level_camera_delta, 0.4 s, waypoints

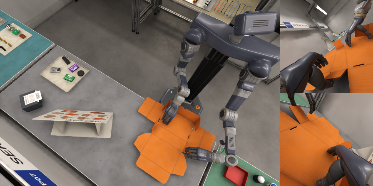R 293 1164 355, -8 99 -13, -52 -15 -84, 96, tips 15 -9 123, 21 106 124, 4 108 124, -13 107 122, -28 105 102. L 399 1117 109, -56 82 13, 79 57 -20, 51, tips 15 -13 124, 21 -79 125, 4 -80 125, -12 -80 122, -27 -82 109. Base. Camera 1183, 5 90 43, 100 -5 0

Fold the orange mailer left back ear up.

R498507498514501491500t501502501i500500501m499497501r500500500l500500500 L461489526491511471498t500498501i500500500m500500500r500500500l500499500 B500500500
